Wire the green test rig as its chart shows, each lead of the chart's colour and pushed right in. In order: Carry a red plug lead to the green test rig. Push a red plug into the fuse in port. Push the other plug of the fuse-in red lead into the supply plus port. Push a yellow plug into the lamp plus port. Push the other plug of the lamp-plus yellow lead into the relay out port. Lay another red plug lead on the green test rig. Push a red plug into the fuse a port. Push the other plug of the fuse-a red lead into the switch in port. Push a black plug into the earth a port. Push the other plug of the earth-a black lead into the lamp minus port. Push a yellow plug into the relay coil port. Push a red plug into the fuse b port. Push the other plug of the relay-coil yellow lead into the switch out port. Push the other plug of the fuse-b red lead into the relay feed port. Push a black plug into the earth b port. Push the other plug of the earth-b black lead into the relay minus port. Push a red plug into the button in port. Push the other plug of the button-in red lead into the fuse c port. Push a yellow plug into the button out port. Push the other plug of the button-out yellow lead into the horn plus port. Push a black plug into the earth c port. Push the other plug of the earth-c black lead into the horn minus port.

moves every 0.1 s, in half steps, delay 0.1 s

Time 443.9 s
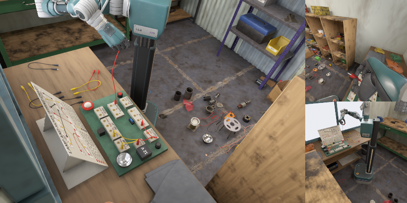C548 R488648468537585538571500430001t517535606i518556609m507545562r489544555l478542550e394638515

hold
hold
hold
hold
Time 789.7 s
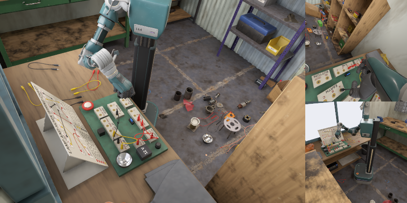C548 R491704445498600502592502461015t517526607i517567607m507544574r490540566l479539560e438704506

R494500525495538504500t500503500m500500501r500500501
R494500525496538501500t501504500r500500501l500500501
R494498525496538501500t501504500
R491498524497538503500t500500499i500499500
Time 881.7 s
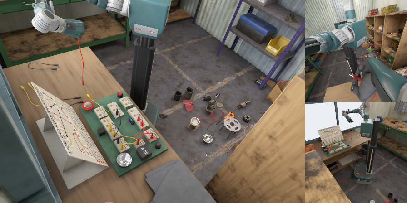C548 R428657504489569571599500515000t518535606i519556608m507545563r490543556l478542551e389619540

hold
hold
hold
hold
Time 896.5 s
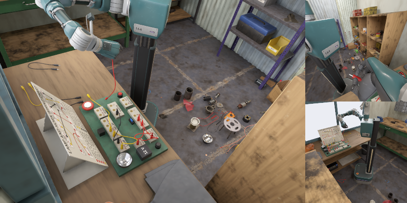C548 R476666480503574567600501494000t519535606i519556608m507545563r490543556l478542551e399623509

R546540480467508503500t501510495i502491494
R547542476467510503500t501511495i502490494
R544544474467508503500
R538548476468508505500
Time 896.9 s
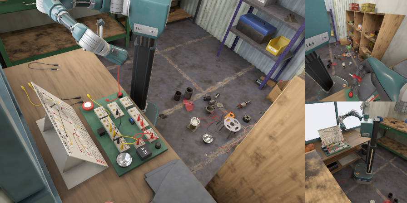C548 R485675475505587550599501489000t519535606i519555608m507545563r490543556l478542551e400625507

R535546480468508505500e506496494
R535542484466508505500
R532538487464506506500
R530536488464506506500
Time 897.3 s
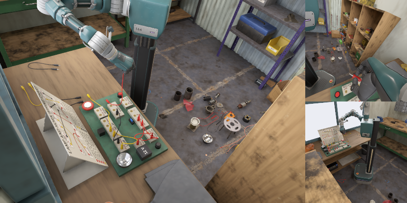C548 R492685469504596529599501483000t519535606i519556608m507545563r490543556l478542551e402625504

R525536487465504508500
R523536488465504508500e514474491
R521534487463504508500
R518532485463506508500
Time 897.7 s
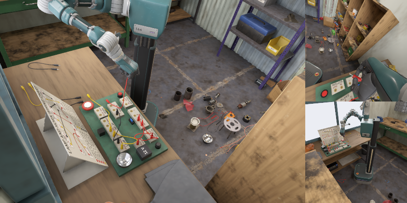C548 R497693465499600504598502480000t519535606i519556608m507545563r490543556l478542551e404621502

R518532485465504508500
R518534485465504508500
R518536483465504508500
R519536481462504507500
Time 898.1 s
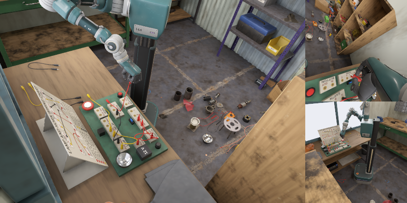C548 R500700461493598480597502476000t519535606i519556608m507545563r490543556l478542551e409618498

R519536481462504507500
R517538482463504508500
R515538476463504510500
R516538471463504510500
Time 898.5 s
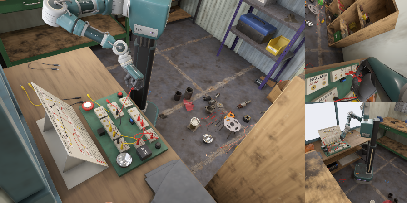C548 R503708456486588454596501473000t519535606i519556608m507545563r490543556l478542551e410638492

R515540470463506510500t500508495i502491494e525572479
R515542470463506510500t500509495i502490494
R513542470464504512500t500510494i502489493
R511544469464504512500t500510495
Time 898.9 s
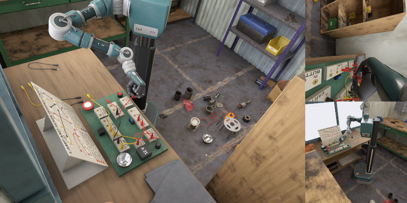C548 R505715449479575437595500470000t519535606i519556608m507545563r490543556l478542551e415649489

R512546473465504510500
R512548479467504507500t500509495i500490494
R512552485470506504500t500510494i499489493e530568502
R509552489475506500500t501509495i498490494
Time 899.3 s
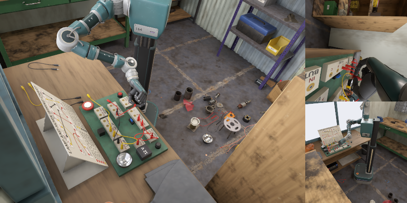C548 R507724443473556422594499467000t518535606i523555608m507545563r490543556l478542551e421664487

R508544491482504498500i496492494l500500499
R502532495489504498500t502505497i496495496m500501500
R501516497493502498500i497495497
Ri500496498
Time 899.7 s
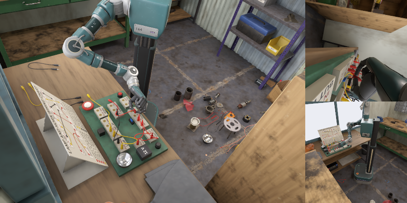C548 R508733440470545416593494463000t518535606i519555608m507545562r490543556l478542551e425674489

Ri501496498
hold
hold
hold
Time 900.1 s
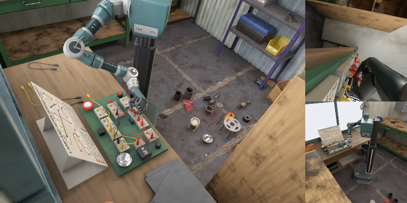C548 R508733440470544415593493463001t519535606i519555608m507545562r490543556l478542550e425675489

R504500501498498505500
R504502501493496511500
R504502501491496511500
R503504503491496511500
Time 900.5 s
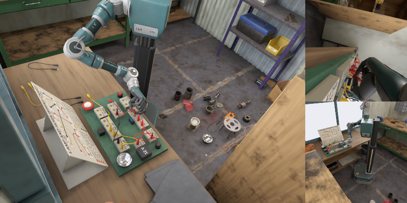C548 R508733440470541414593495465001t519535606i519555608m507545563r490543556l478542550e426675489

R505504502491498511500
R504502501491498511500
Re508496491
hold
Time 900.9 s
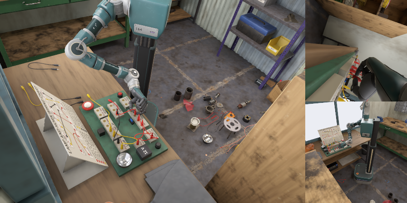C548 R508734440468534411594501467001t519535606i519555608m507545563r490543556l478542550e428677488

R503500501
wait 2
R501500502
R501502502
R501504502
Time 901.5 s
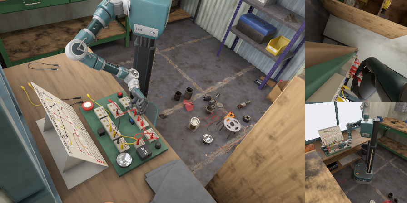C548 R508734440468533411594501467001t519535606i519555608m507545563r490543556l478542550e429676487

R501504502
R503504501
hold
R503502503
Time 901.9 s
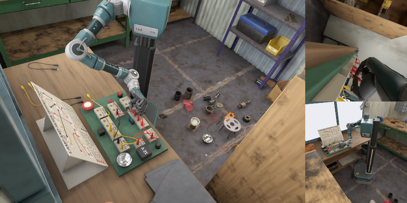C548 R508735440468533411594501467001t519535606i519555608m507545563r490543556l478542550e429676488

R503502503
R503504501
R502500499t501507497i501494497
R503498501
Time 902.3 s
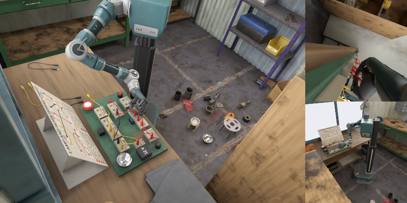C548 R508735440468533411594501467001t518535606i519555608m507545563r490543556l478542550e429677488

Rt501508497i501493497
Ri501493496
hold
hold
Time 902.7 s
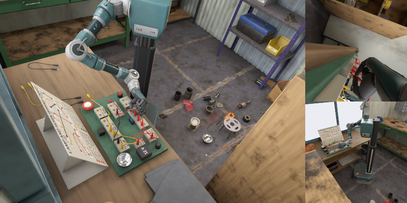C548 R508735440468533411594501467000t519535607i519555608m507545563r490543556l478542550e429677488

Rt500505497i501495497
hold
hold
Rt500506497
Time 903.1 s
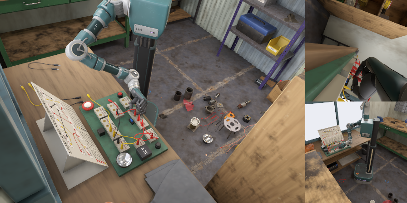C548 R508735440468533411594501467001t519535606i519555608m507545563r490543556l478542550e429677488

hold
hold
hold
R501500502
R499500504
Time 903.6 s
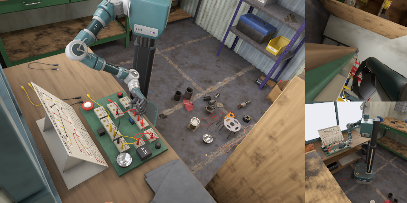C548 R508735440468533411594501467001t518535606i519555608m507545563r490543556l478542550e429677488

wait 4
R503500501
hold
R503502501
hold
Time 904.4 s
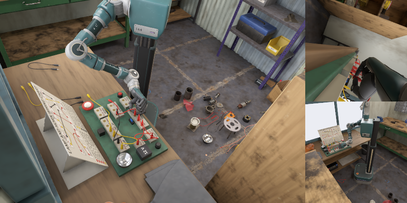C548 R508735440468533411594501467001t518535606i519555608m507545563r490543556l478542550e429677488

hold
R503502501
hold
hold
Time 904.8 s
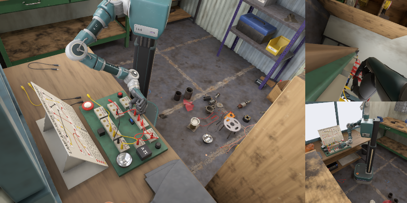C548 R508735440468533411594501467001t518535606i519555608m507545563r490543556l478542550e429677488

hold
R503502501
hold
R501502502
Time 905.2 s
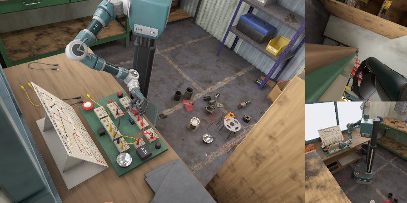C548 R508736440468533411594501467001t518535606i519555608m507545563r490543556l478542550e429677488

hold
hold
hold
R503502501
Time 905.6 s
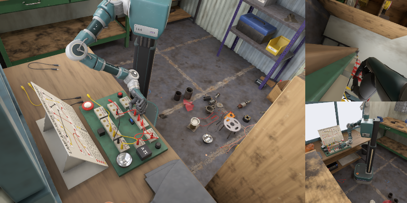C548 R508736440468533411594501467001t518535606i519556608m507545563r490543556l478542550e429677488

R503504501t501507497i501494497
Rt501508496i501493496
Rt502509495i502492495
Rt502510495i502491495
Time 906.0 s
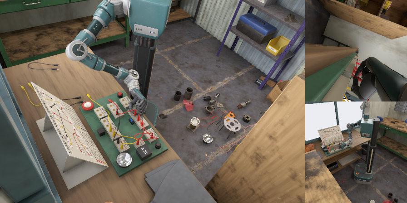C548 R508736440468533411594501467001t517535606i519556608m507545563r490543556l478542550e429678488

Rt502511494i502490494
Ri502489493
Rt503512494
Ri502489494
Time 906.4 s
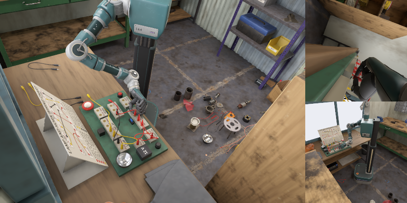C548 R508736440468533411594501467000t517535606i519556608m507545563r490543556l478542550e429678488

hold
hold
R502502499
hold
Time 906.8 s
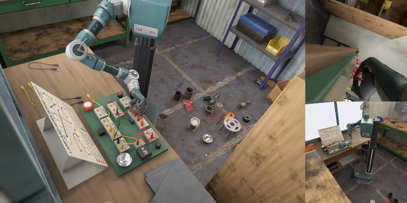C548 R508736440468533411594501467000t517535606i519555609m507545563r490543556l478542550e429678488

hold
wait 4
R502504499
hold
R503506501
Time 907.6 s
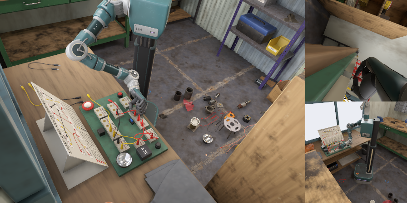C548 R508736440468533411594501467000t517535606i519555609m507545563r490543556l478542550e429678488

hold
hold
hold
hold
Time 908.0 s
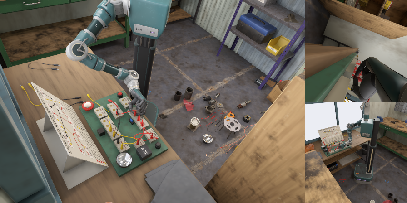C548 R508737440468533411594501467000t517535606i519555609m507545563r490543556l478542550e429678488

hold
hold
hold
R501504502
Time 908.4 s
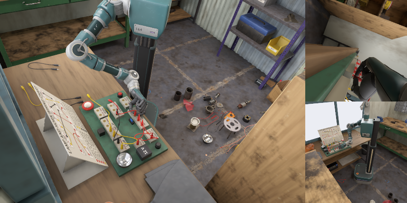C548 R508737440468533411594501467000t517535606i519555609m507545563r490543556l478542550e429678488

hold
hold
R498504501
hold
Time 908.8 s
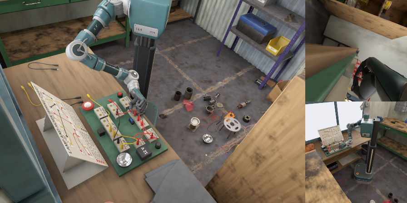C548 R508737440468533411594501467000t517536606i519555609m507545563r490543556l478542550e429678488

hold
R501504502
hold
hold
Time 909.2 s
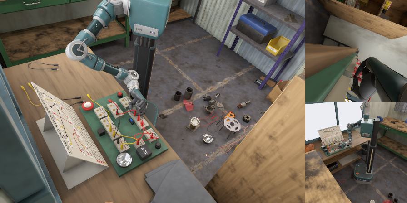C548 R508737440469533411594501467000t518536606i519556609m507545563r490543556l478542550e429678489

hold
hold
R501506502
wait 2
R501504502
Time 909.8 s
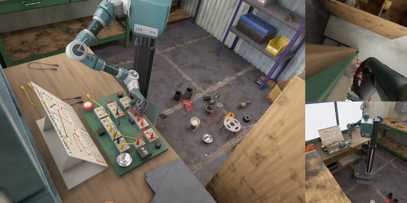C548 R508737440468533411594501467000t518536606i519556609m507545563r490543556l478542550e429678489

hold
Rt503510495i502489493
hold
hold
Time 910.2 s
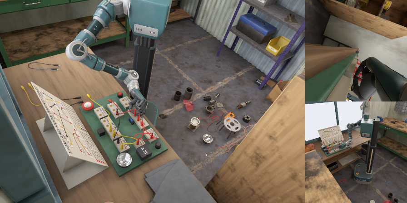C548 R508737441468533411594501467000t518536606i520556609m507545563r490543556l478542550e429678489

Ri498487491
hold
hold
hold
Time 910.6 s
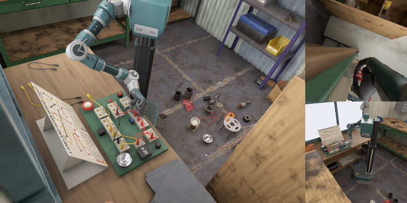C548 R508737441469533411594501467000t518536606i522556609m507545563r490543556l478542550e429678489

R501500502
hold
hold
hold
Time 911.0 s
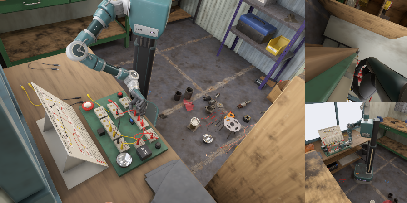C548 R508737441468533411594501467000t518536606i521556609m507545563r490543556l478542550e429678489

hold
Rt502505498i500493496
Rt499500500i500499500
Rt500499500i500501500
Rt500498500i500502500
Rt500497501i500503500
Rt500497500i500503500
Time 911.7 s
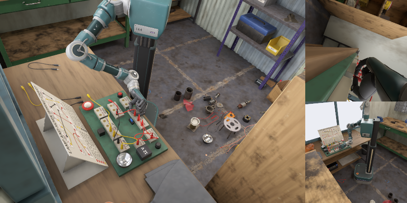C548 R508737441468533411594501467001t518535606i522557609m507545563r490543556l478542550e429678489

Rt500495501i499507500m500499504r500498503l500499503
Rt499498500i498506499m500498507r500497504
Rt499499500i497503499m500498507r500498506l501498506
Rm500499507l500499503
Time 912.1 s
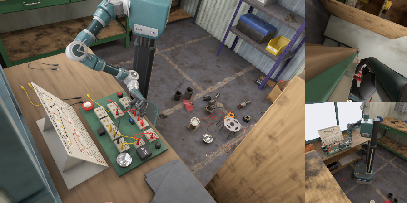C548 R508737441468533411594501467008t518530607i521563609m507544566r490541559l478541553e429678489

hold
Ri499500500r500500502l500500502
Rm500501501r500500502
Rr500500502
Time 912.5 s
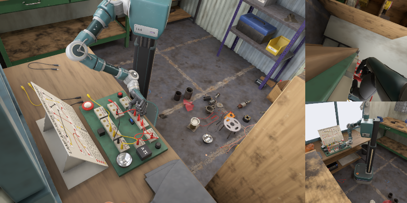C548 R508737441468533411594501467008t518531607i518564608m507543573r490540563l478540556e429678489

Rm500500501r500500502l500500502
Rl501500502
hold
R501498502502500499500
R500496500508500497500
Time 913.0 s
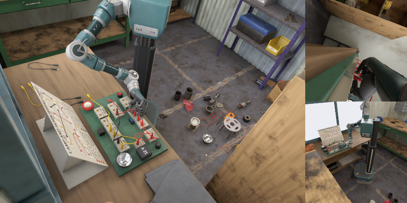C548 R508737441468533411594501467008t517530607i518564608m507543574r490540566l479539560e429678489

R499492498511500496500
R501492497511500496500
R502492499511500496500
R502494499511500496500
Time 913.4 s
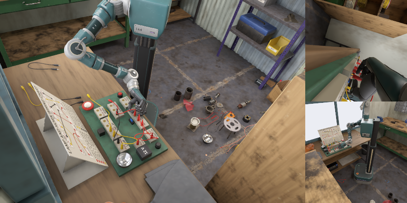C548 R508736440469540414594501467008t517530607i518564608m507543574r490540566l479540560e427676489

R499492498511500494500
R499492498511500494500e492478494
R500492500511500496500
R502494499513500495500
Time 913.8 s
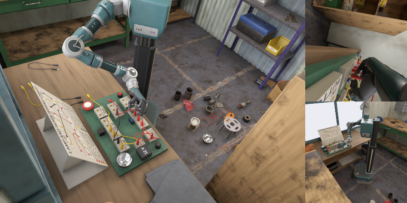C548 R507735440471549418594500467008t517530607i518564608m507543574r490540566l479540560e425672488

R501494497509500497500
hold
hold
hold
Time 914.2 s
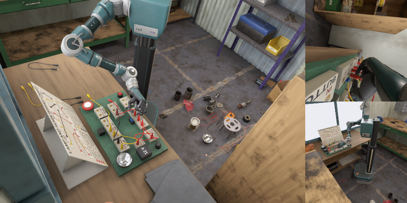C548 R507735440472553420594500467008t517530607i518564608m507543574r490540566l479540560e424670487

Rt500505500i500495500
hold
Ri501494500
Ri501494500
Rt500499499i500498499
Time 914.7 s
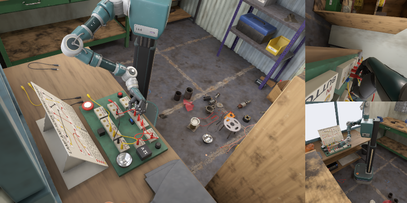C548 R507735440472553420594500467001t517535607i518559609m507543574r490540566l479540560e424670487

Rt501504497i501494496m500500498r500500498l500500498
Rt501509494i502491493m500500497r500500497
Rt501511494i502490494m500500497r500500497l500500497
Rt501512494i502489494m500500497r500500497
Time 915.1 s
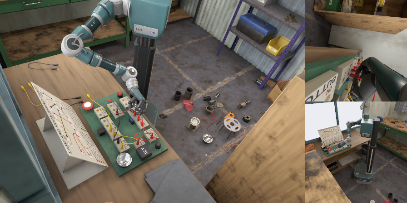C548 R507735440472553420594500467000t518535605i519557607m507543572r490540563l479540557e424670487

Rt501511495m500500497r500500497l501500498
Rm500500497r500500497l501501498
Rm500500497r500500497l500500498
hold
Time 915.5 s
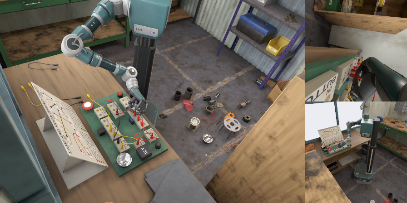C548 R507735440472553420594500467000t518536605i519557607m507543568r490540560l479540555e424670487

Rm500500497r500501497l500500498
hold
Rm500500497l500501498
hold
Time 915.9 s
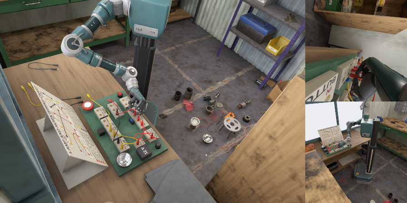C548 R507735440472553420594500467000t518536605i519557607m507543565r491541557l479540553e424670487

Rt501513493i502487493m500501498r499501499l500501499
R503502501i503486492l500501499
R501504502t501514492i502485491m500501499r499502499
hold
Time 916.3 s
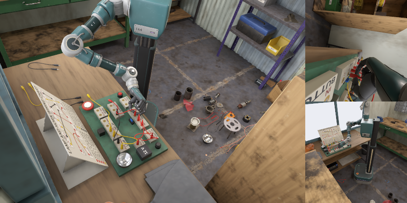C548 R507735439472552420594500467000t517536605i520557608m507544563r490542556l478542551e424670487

hold
Rt502514493
hold
hold
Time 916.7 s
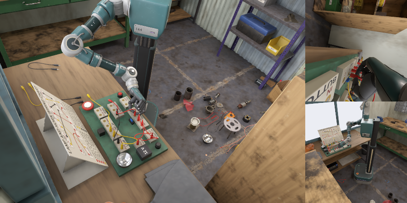C548 R507735440472553420594500467000t517536606i519557608m507545562r490543556l478542551e424670487

R503504501
R503508501
hold
hold
